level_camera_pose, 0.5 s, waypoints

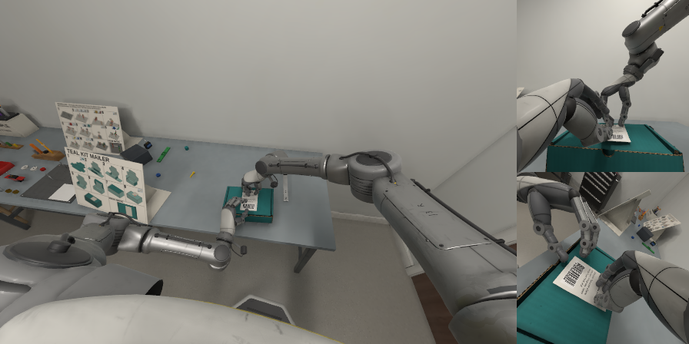R -28 697 481, 5 100 -1, -99 5 10, 14, tips 16 37 134, 25 69 137, 6 65 136, -11 64 132. L -60 672 393, 49 47 73, 32 68 -66, 25, tips 15 -28 133, 25 -70 136, 6 -70 135, -11 -71 132. Base. Head 14 49. Camera 792, 0 75 66, 100 0 0
R493674370505600499401505510014t500500500i500500500m500500500r500500500 L485668348549547573532568434025t500500500i500500500m500500500r500500500 B500500500 E500500

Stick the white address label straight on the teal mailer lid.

R493678370507600499401507510020i502512502 L484665342549547573532568434023t500498500i500499500
